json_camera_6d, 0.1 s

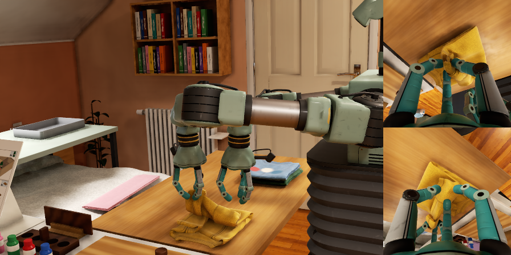R 129 194 1296, 0 97 24, -48 21 -85, 29, tips 0 -23 147, 20 11 147, -19 11 146. L 2 194 1336, 7 98 20, 49 -21 85, 16, tips 0 19 147, 13 -7 146, -13 -8 146. Base. Camera 558, -5 -98 -21
{"right": {"position": [0.129, 0.194, 1.296], "rotation": [0.875, 0.117, -0.469, -0.483, 0.208, -0.851], "gripper": 0.029, "thumb": [0.000, -0.023, 0.147], "index": [0.020, 0.011, 0.147], "middle": [-0.019, 0.011, 0.146]}, "left": {"position": [0.002, 0.194, 1.336], "rotation": [-0.871, -0.037, 0.490, 0.486, -0.208, 0.849], "gripper": 0.016, "thumb": [0.000, 0.019, 0.147], "index": [0.013, -0.007, 0.146], "middle": [-0.013, -0.008, 0.146]}, "base": [0.000, 0.000, 0.000]}

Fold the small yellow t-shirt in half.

{"right": {"position": [0.129, 0.194, 1.296], "rotation": [0.876, 0.117, -0.469, -0.483, 0.207, -0.851], "gripper": 0.029, "thumb": [0.000, -0.023, 0.147], "index": [0.020, 0.011, 0.147], "middle": [-0.019, 0.011, 0.146]}, "left": {"position": [-0.010, 0.208, 1.318], "rotation": [-0.871, -0.037, 0.490, 0.486, -0.207, 0.849], "gripper": 0.017, "thumb": [0.000, 0.018, 0.146], "index": [0.013, -0.008, 0.145], "middle": [-0.013, -0.007, 0.145]}, "base": [0.000, 0.000, 0.000]}
